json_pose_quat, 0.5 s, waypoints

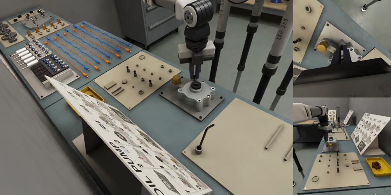R 543 114 72, -1 0 -100, -87 50 1, 9. Base. Camera 923 521 527, -28 -65 -71, -85 51 -13
{"arm": {"position": [0.543, 0.114, 0.072], "rotation": [0.004, 0.502, -0.865, -0.003], "gripper": 0.009}, "base": [0.000, 0.000, 0.000]}

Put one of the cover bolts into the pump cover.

{"arm": {"position": [0.543, 0.115, 0.068], "gripper": 0.006}}
